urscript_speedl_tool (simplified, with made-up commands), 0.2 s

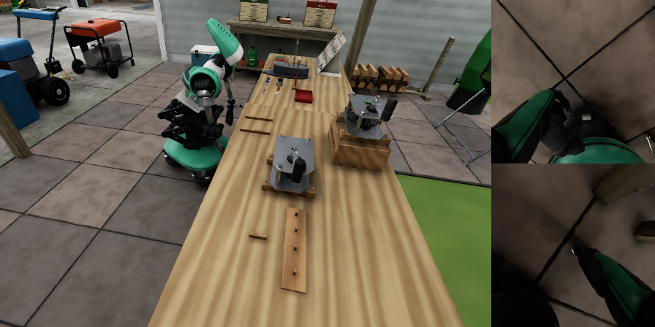R -121 1374 1446, -74 67 9, 64 73 -24, 28, tips 55 104 74, 26 140 101, 5 153 102, -17 145 97, -40 123 85. L -91 1176 2058, -16 47 -87, -9 -88 -46, 21, tips 17 -22 107, 17 -72 108, 6 -44 74, -10 -40 66, -22 -39 59. Base. Camera 1447, 3 62 78, 100 -5 0

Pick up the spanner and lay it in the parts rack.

right: speedl(in_tool([0.000, 0.000, 0.000, 0.00, 0.00, 0.00]), a=5)
right: rq_move(181)
right: set_thumb([0.000, 0.000, 0.000])
right: set_index([0.000, 0.000, 0.000])
right: set_middle([0.000, 0.000, 0.000])
right: set_ring([0.000, 0.000, 0.000])
right: set_little([0.000, 0.000, 0.000])
left: speedl(in_tool([0.000, 0.000, 0.000, 0.00, 0.00, 0.00]), a=5)
left: rq_move(200)
left: set_thumb([0.000, 0.000, 0.000])
left: set_index([0.000, 0.000, 0.000])
left: set_middle([0.000, 0.000, 0.000])
left: set_ring([0.000, 0.000, 0.000])
left: set_little([0.000, 0.000, 0.000])
set_base([-0.019, 0.006, 0.00])
